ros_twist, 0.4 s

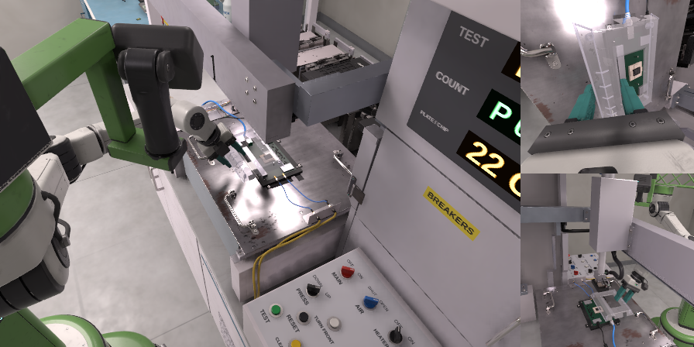R 378 623 56, 38 38 -84, 60 60 54, 46. Camera 672 -125 813, -19 67 -72, 96 29 2

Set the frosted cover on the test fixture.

twist: {linear: {x: 0.099, y: 0.059, z: -0.010}, angular: {x: 0.05, y: -0.08, z: 0.02}}
gripper: {position: 0.037}
